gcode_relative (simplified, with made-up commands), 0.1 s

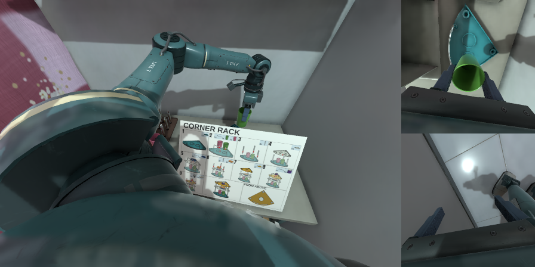R 32 -377 443, 1 -3 -100, -53 85 -3, 110. L 542 324 1002, 0 0 -100, 83 56 0, 56. Base. Head 52 46. Camera 79 63 1383, 43 55 -72, 78 -62 0

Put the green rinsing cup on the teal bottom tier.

T2 G91 G1 X2.3 Y-2.5 Z-8.5 A0.0 B0.0 C0.0 S53.3
